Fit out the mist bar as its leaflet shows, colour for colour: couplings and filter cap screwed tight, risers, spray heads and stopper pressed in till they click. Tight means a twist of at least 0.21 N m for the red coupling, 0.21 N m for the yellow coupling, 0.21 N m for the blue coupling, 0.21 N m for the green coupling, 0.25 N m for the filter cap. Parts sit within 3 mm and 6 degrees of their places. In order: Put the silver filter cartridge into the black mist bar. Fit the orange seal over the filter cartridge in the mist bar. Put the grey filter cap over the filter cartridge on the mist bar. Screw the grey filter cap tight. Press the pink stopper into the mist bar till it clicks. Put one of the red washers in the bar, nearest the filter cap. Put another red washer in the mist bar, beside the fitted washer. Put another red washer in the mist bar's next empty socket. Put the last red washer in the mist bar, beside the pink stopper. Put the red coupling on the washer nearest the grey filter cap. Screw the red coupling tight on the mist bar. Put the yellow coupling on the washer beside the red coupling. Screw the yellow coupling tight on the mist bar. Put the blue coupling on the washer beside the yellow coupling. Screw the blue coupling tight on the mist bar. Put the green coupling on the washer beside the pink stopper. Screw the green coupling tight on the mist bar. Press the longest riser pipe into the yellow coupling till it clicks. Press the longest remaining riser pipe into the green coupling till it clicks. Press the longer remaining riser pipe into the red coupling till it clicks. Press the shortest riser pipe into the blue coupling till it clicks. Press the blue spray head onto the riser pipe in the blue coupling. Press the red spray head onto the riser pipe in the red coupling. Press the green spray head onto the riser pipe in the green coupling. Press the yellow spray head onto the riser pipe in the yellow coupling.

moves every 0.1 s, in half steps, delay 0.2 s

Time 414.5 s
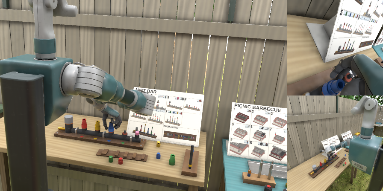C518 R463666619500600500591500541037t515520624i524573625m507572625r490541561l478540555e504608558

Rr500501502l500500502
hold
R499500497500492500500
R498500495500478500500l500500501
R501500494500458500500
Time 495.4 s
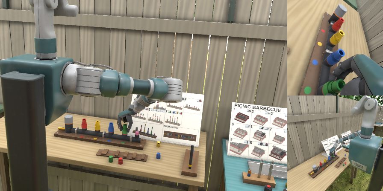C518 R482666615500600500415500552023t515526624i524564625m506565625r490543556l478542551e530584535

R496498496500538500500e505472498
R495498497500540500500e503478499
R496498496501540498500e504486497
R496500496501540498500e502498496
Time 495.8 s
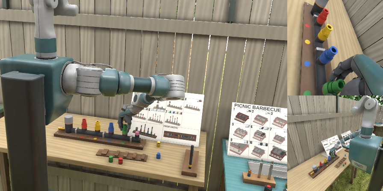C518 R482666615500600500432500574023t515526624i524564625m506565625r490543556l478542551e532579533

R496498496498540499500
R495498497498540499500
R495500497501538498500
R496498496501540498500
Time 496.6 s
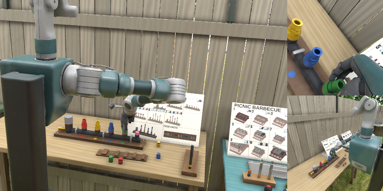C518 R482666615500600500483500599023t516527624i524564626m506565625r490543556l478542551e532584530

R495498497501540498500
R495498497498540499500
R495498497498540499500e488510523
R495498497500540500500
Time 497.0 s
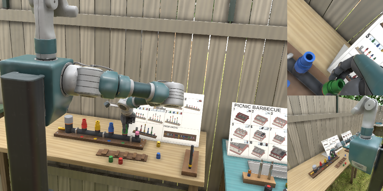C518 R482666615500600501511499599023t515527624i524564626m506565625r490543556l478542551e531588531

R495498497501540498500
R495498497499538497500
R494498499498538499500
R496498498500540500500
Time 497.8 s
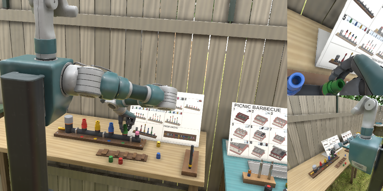C518 R482666615500600501563500578023t516527624i524564626m506565625r490543556l478542551e525595540

R496498498501538498500e478512527
R496498498500538500500e478514525
R496498498498540499500
R496498498498538499500
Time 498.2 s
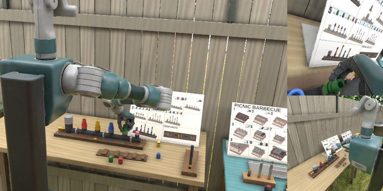C518 R482666615500600501582499557023t515527624i524564626m506565625r490543556l478542551e521597546

R496498498500534500500
R496498498500526500500
R496498498500518500500
R496498498500510500500
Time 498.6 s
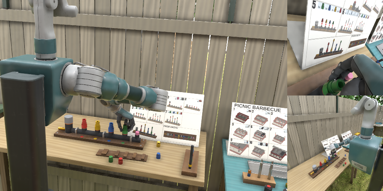C518 R482666615500600500594500533022t515527624i524564626m506565625r490543556l478542551e516600550

hold
hold
Rt501517495i499491497m500490496
Rt500505499i500497499m500497499
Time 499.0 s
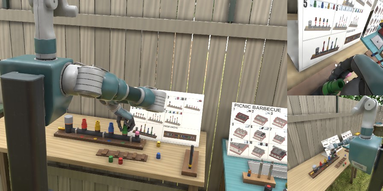C518 R482666615500600500597500524023t515526624i524564626m506565626r490543556l478542551e515601551

Rt500499500i500501500m500501500
Rt500499500i499501500m500501500
Rt500498500i499502500m500502500
Rt500498500i499502500m500502500
Rt500494500i500507500m500506500r500499502l500499501
Rt500496500i500507499m500506499r500499504l500498504
Rt500498500i500505499m500504499l501497504
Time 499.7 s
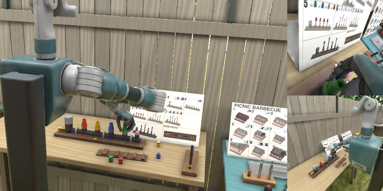C518 R482666615500600500597500525029t515524624i524568626m506569626r490543556l478542551e515601551

Ri500501500m500501500r500499506l501498505
Ri500499500m500499500l500500503
Rr500500504l500500503
Ri500499500r500500502
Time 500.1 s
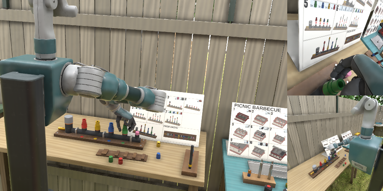C518 R482666615500600500597500525037t515521624i524574625m506573625r490541561l479539556e515601551

Rr500500502l501499502
Rl501500502
Rr500500502
hold
R497500501
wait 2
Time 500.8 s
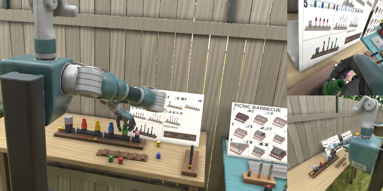C518 R482666615500600500597500525036t515521624i524572625m506573625r490541566l479539560e515601551

hold
R500500496500488500500
R501500494500472500500
R501500494500450500500e532476471
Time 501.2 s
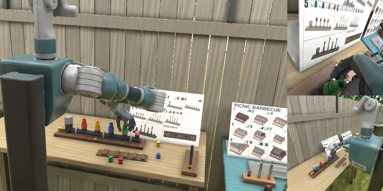C518 R482666615500600500597500525036t515521624i524572625m506573625r490541566l479539560e515602551

R497498496500430500500e539468462
R498498499500412500500e547464447
R498498499500402500500e549462438
R499498497500398500500e547460434
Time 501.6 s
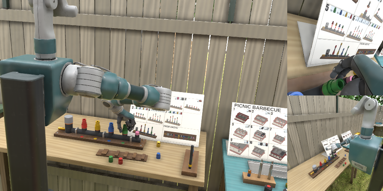C518 R482666615500600500579500561036t515521624i524572625m506573625r490541566l479539560e521597546

R497498496500396500500e540458439
R496498498502398501500e531458451
R496498498501404503500e522456471
R498498499501420503500e512452490
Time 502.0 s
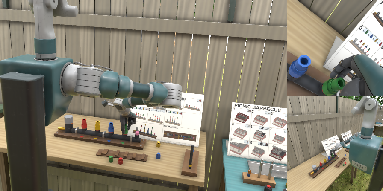C518 R482666614501600499518501598036t515521624i524572625m506573625r490541566l479539560e530589534

R499496502502438501500e504454506
R499498502502448501500
R498498499499452502500
R500498500500454500500
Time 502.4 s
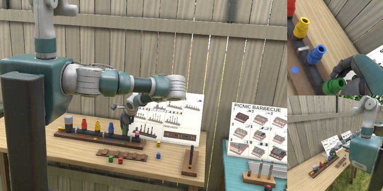C518 R482666614501600500465500594036t515521624i524572625m506573625r490541566l479539560e532580531

R498498499501454498500e497498510
R496498498500454500500e499532497
R495496497499454502500e499550488
R497498496500452500500e494552495
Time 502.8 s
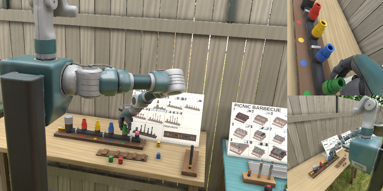C518 R482667615501600500437501577036t515521624i524572625m506573625r490541566l479539560e531575535

R497502496500432500500e486558511
R496500498500410500500e473552536
R496498500500398500500e461538559
R496498500500396500500e452522577
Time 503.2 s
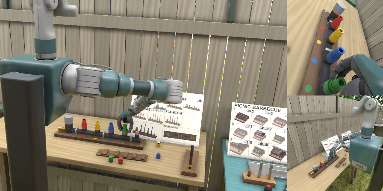C518 R483666614501600500410501544036t515521624i524572625m506573625r490541566l479539560e530585535

R496500498500394500500e445514582
R496498498500394500500e440506584
R496498498499394497500e434500583
R498498499499396497500e432492578
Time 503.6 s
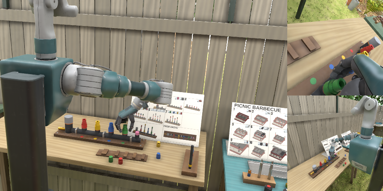C518 R482666615499600501404499472036t515521624i524572625m506573625r490541566l479539560e521591548

R501498498499396497500e434486570
R501498498500398496500e442486558
R501498498500416496500
R500496500500440496500
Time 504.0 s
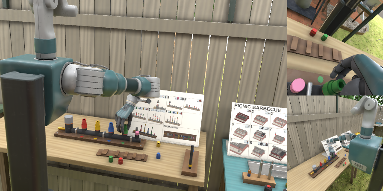C518 R482666614498600500448499415036t515521624i524572625m506573625r490541566l479539560e509590563

R500496500499468497500
R498498499499488497500
R499500497501498498500
hold
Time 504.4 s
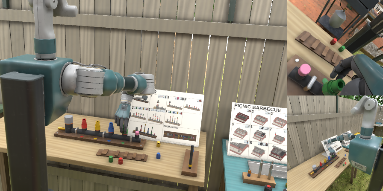C518 R482666615499600499482499402036t515521624i524572625m506573625r490541566l479539560e503588568

hold
Rt500502500i500498500m500498500
Rt500505500i500495500m500495500
hold
Rt500504500i500495500m501495500
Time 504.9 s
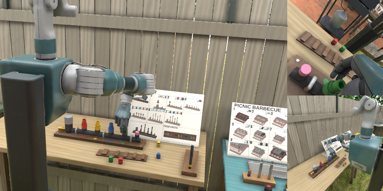C518 R482666614500600500482500402036t515521624i524572625m506572625r490541566l479539560e503588568

Rt500499500i500495500m501495500
Ri500495500m500495500
Rt500505499i500498499m500498499
Rt501518496i499494498m499494497r500500498l500500498
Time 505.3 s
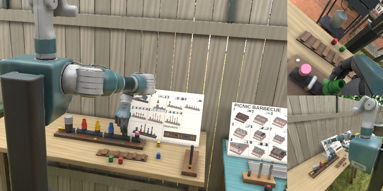C518 R482666615500600500482500402027t515524625i524566626m507567625r490541566l479539560e503588568

Rt503529491i498489496m499490495r500500497
Rt504532488i498486495m499487494l501500497
Ri498485495m500485494r500500497
Rt503530489r500500497l501500497
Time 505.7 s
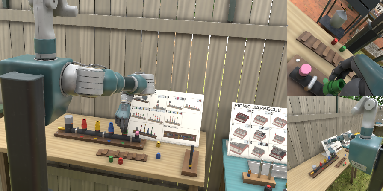C518 R482666615500600500482500402024t515526624i524565625m506566625r490541565l479539558e503588568

R497498496500504500500
R497498496500510500500r500500497l500500498
R497498496500520500500l500500498
R497498496500526500500
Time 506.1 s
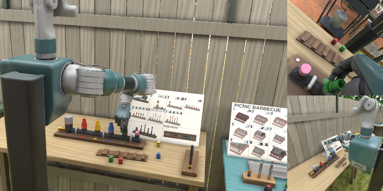C518 R482666615500600500481500402023t515527624i525564625m506565625r490540561l479539555e503588568

R497498496500534500500t504530489r500501497l500501498
R497498496500538500500
R497498496500540500500e513500488
R497498496500540500500r500501498l500501499
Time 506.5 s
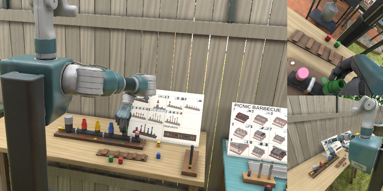C518 R482666615500600500464500407023t514527624i525564625m507565625r490541559l479540553e505589566

R496498498500542500500
R496498498500542500500
R497498496500540500500
R497498496500540500500
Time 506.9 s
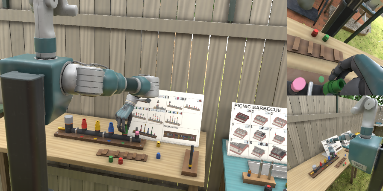C518 R482666615500600500439500421022t514527624i525564625m507565625r490542556l479541552e509590563

R497498496500540500500
R496498498500540500500t506530489r500501499l500501499e523498476
R496498498501540498500e524496474
R497498496501542498500e525498472
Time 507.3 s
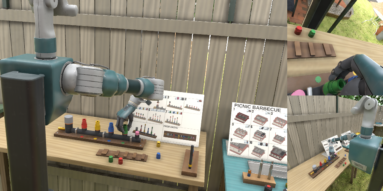C518 R482666614500600499419500442022t514527624i525564625m507565625r490542556l478541551e514591558

R497498496502542501500e524500470
R497498496502540501500
R497498496500540500500
R497498496500540500500
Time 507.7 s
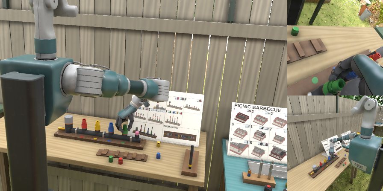C518 R482666615500600500405500468023t515527624i525564625m507565625r490543555l478542550e519590552

R497498496500540500500
R497498496500540500500
R496498498500540500500
R495498497500540500500e518490473
